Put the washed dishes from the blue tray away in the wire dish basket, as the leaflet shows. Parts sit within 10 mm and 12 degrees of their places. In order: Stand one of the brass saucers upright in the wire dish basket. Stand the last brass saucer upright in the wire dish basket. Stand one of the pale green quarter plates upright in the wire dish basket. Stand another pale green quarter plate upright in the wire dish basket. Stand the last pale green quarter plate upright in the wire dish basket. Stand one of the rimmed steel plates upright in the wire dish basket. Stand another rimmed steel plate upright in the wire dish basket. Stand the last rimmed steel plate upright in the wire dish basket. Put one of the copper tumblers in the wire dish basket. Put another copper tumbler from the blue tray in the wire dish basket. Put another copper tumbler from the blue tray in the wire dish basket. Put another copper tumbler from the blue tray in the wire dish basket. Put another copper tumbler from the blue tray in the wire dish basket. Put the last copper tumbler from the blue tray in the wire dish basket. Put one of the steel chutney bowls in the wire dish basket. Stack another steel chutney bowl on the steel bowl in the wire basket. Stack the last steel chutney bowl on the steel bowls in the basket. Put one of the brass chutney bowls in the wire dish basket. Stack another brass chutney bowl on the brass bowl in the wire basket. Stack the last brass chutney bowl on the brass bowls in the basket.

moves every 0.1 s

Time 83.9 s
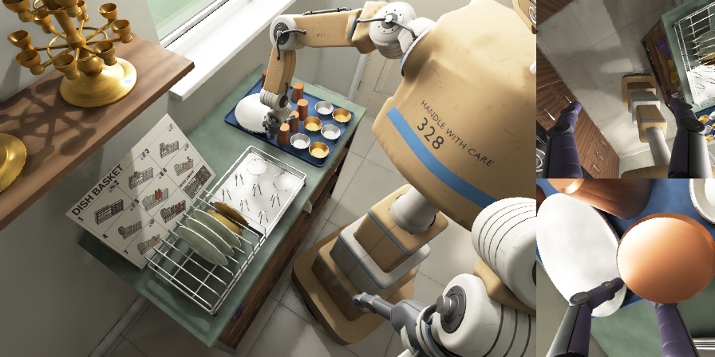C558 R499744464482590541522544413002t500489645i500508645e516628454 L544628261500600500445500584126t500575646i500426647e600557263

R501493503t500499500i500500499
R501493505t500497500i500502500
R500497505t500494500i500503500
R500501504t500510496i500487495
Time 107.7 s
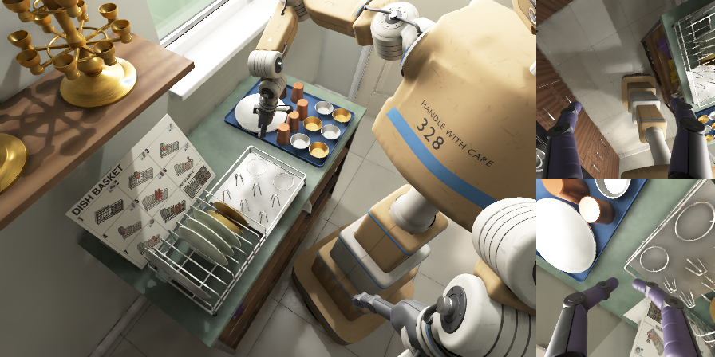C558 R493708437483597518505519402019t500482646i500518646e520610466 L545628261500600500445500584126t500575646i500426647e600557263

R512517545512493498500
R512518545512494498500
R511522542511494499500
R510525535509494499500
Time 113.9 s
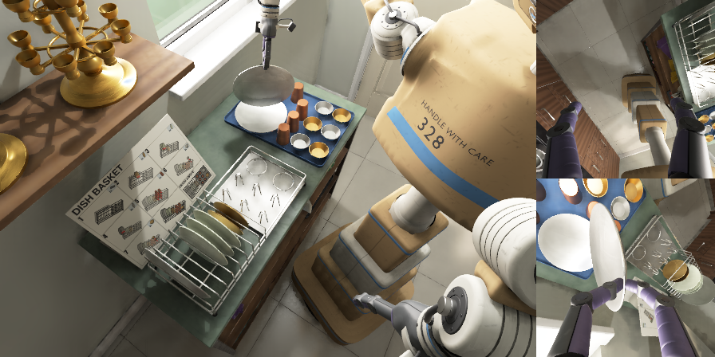C558 R498666468492592462508463408000t500491645i500505644e554584483 L545628261500600500445500584126t500575646i500426647e600557263

R516478453494507501500e530507507
R517485450494506501500
R515487447494507500500
R509488446494508500500
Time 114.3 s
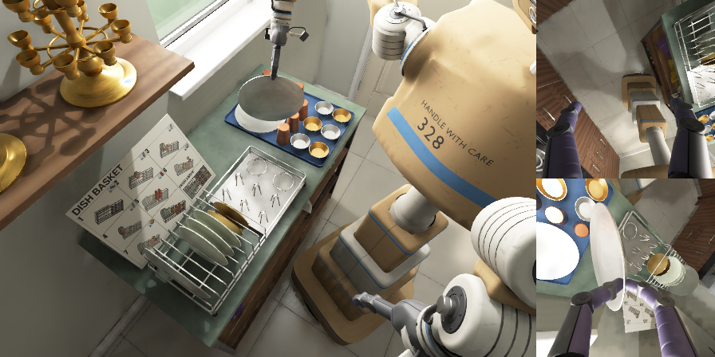C558 R503660446487589456498456410000t500491645i500505644e566587485 L545628262500600500445500584126t500575646i500426647e599557263

R502487446494508501500
R495486447493508501500
R488485447492509501500
R483485449492509502500
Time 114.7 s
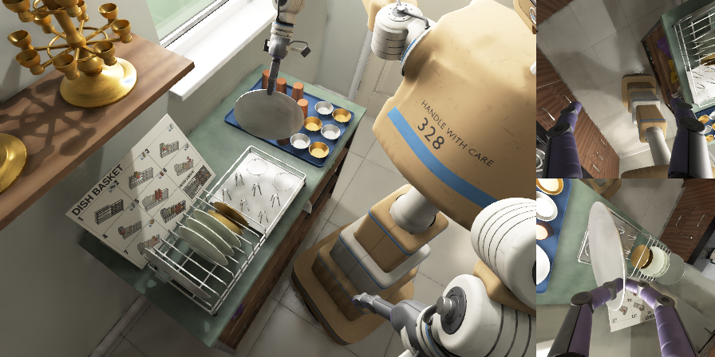C558 R499655424480585451488448416000t500491645i500505644e563592486 L545628261500600500445500584126t500575646i500426647e599557263

R481484449493509502500
R481483449493510502500t500528482i500467478
R481483450492510502500
R480483451492510502500
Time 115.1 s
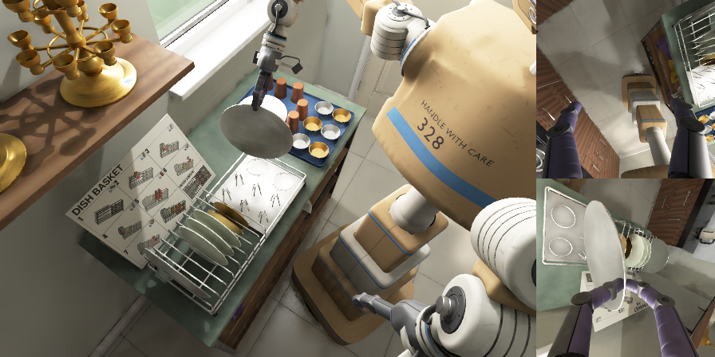C558 R490649402470579446477439424000t500492645i500505644e547595483 L544628261500600500445500584126t500575646i500426647e599557263

R481484452493509502500
R480484451493509502500
R479485451493509501500
R479488452494508501500
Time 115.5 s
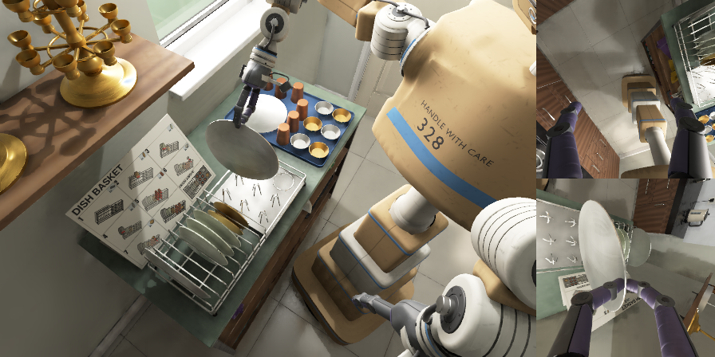C558 R480643381463573443468432434000t500492645i500505644e527599472 L544628261500600500445500584126t500575646i500426647e600557263

R478490451496507502500e455507459 Le498500502
R476491452497505502500
R475493453497504502500
R474496453498503501500
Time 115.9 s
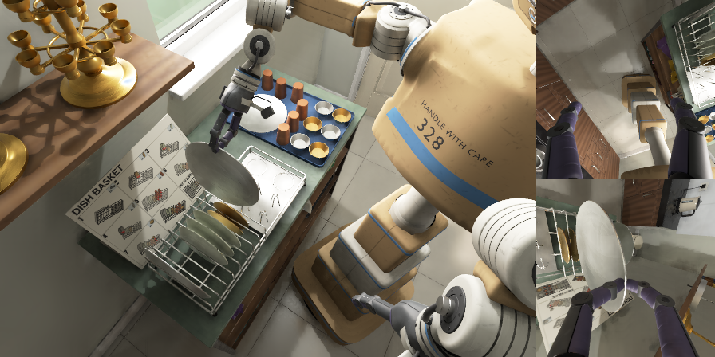C558 R468641360458570442465429439000t500492645i500505645e509601454 L544628261500600500445500584126t500575646i500426647e600557263

R473497455499502501500
R472497454499502502500
R472498455499502502500
R472499454499502502500e487499452
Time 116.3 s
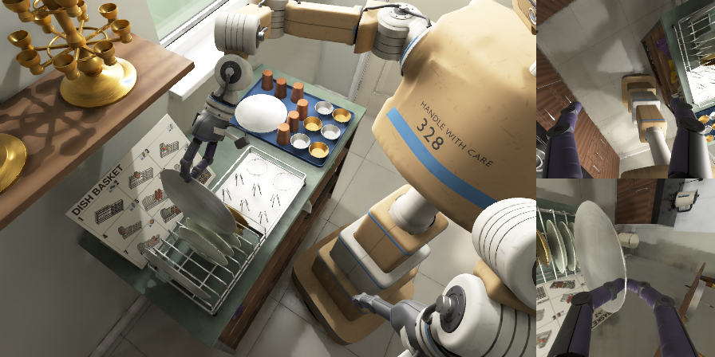C558 R455640340456569443463428441000t500492644i500506645e500603433 L544628261500600500445500584126t500575646i500426647e600556263

R473502456e491499453
R474506458499501502500e494502455
R479514466499501501500e497507464
R485523477499501501500e500512473
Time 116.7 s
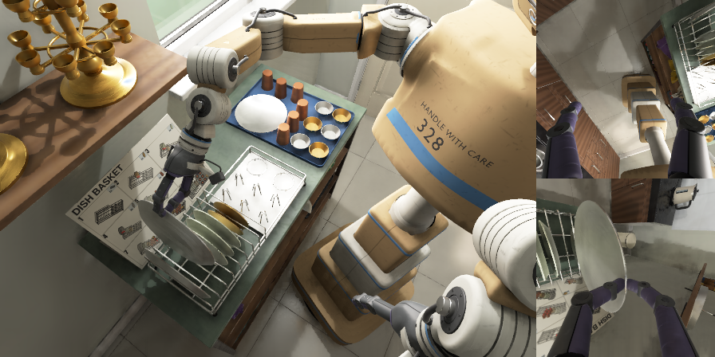C558 R444646323456569442462427442000t500492644i500506645e497603414 L544628261500600500445500584126t500575646i500426647e600556263

R492528487e501515485
R497532495
R500528499
R501521501
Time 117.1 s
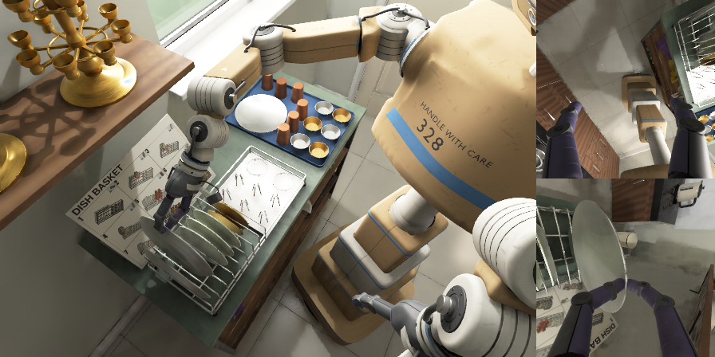C558 R442659320455568442463427443000t500492644i500506645e498610411 L544628261500600500445500584126t500575646i500426647e600556263

R502512501
hold
hold
hold
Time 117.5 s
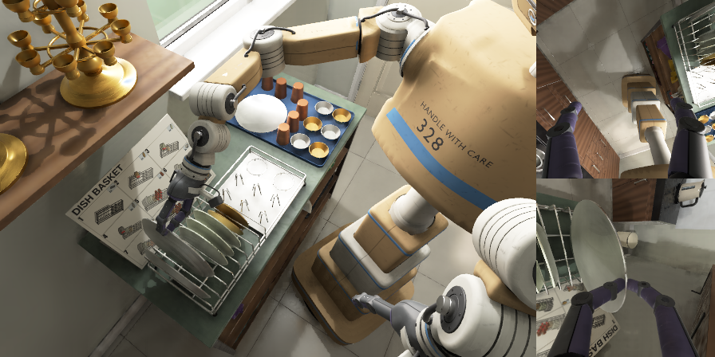C558 R442661321455568442463427443000t500492644i500506645e498612411 L544628261500600500445500584126t500575646i500426647e600556263

R502498500
R502499500
R503505502
R503512504
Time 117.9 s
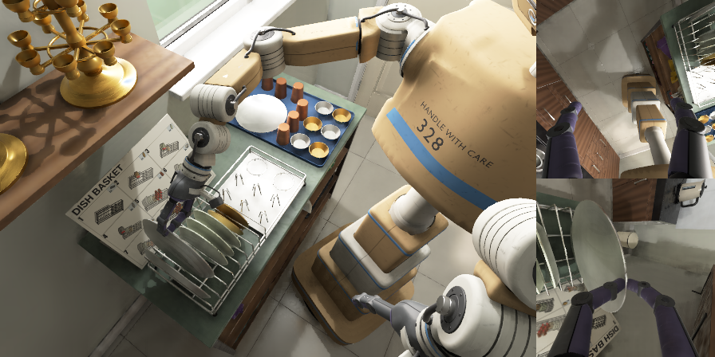C558 R442663321455568442463427443000t500492644i500506645e498612411 L544628261500600500445500584126t500575646i500426647e600556263

R503519504
R502523502
R501527500
R501530499
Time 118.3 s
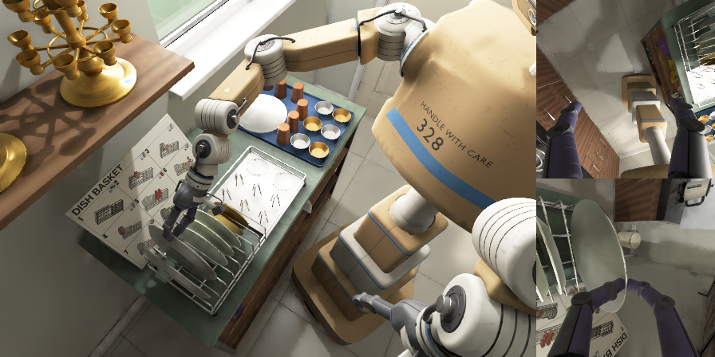C558 R442675322455568442463427443000t500492644i500506645e499618412 L544628261500600500445500584126t500575646i500426647e600556263

R501528497
R500525496
R499521495499501501500
R498519494
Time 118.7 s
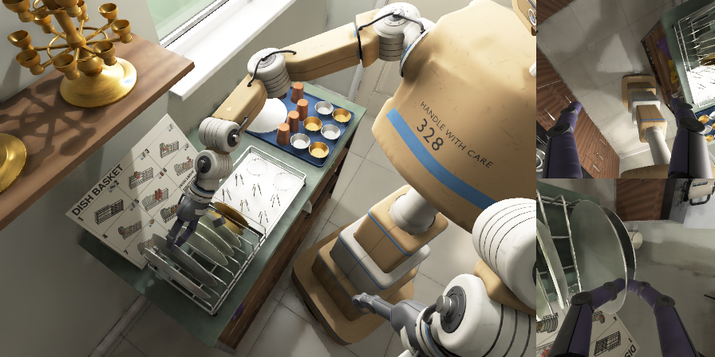C558 R441686320454568442463427443000t500493644i500506645e501624408 L544628261500600500445500584126t500575646i500426647e600556263

R500512496500500501500
R501507498t500520488i500473484
Rt500507497i500490496
R502499500t500499500i500501500
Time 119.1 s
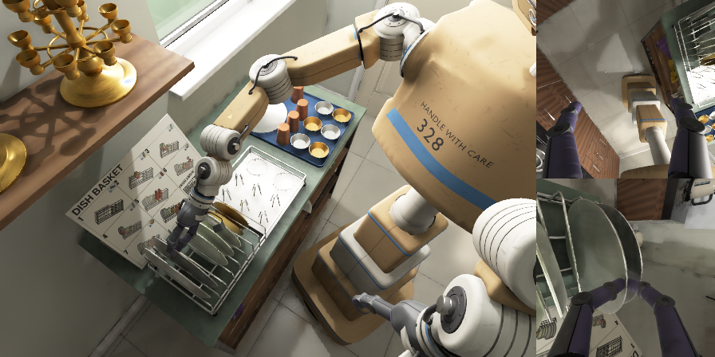C558 R440690318454568442463426443000t500492645i500507646e503627405 L544628261500600500445500584126t500575646i500426647e600556263

Rt500497500i500503500
Rt500495500i500504500
Rt500492501i500507500
Rt500494501i500507500
